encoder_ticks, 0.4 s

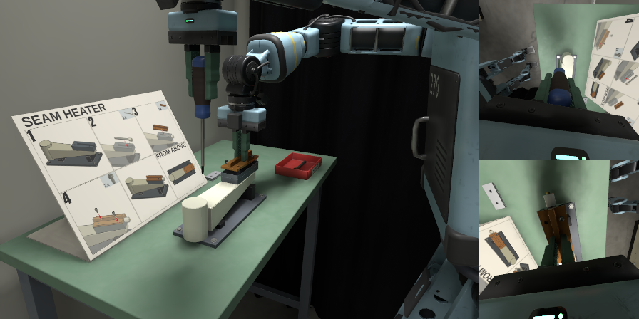R joints 99 15 -107 81 -84 74 -18, 483 -50 977, -1 1 -100, -99 12 1, 9. L joints 108 37 -86 95 -81 100 130, 464 185 1168, 1 0 -100, 95 -32 1, 29. Torso joints 519. Base. Camera 206 681 1239, 34 -88 -33, -93 -36 1
3179,2213,830,2966,1089,2891,1838,9,3275,2468,1074,3126,1128,3184,3527,29,519,0,0,2048

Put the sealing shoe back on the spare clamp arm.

3171,2211,827,2963,1084,2884,1839,0,3275,2468,1074,3127,1128,3184,3527,0,520,0,0,2048
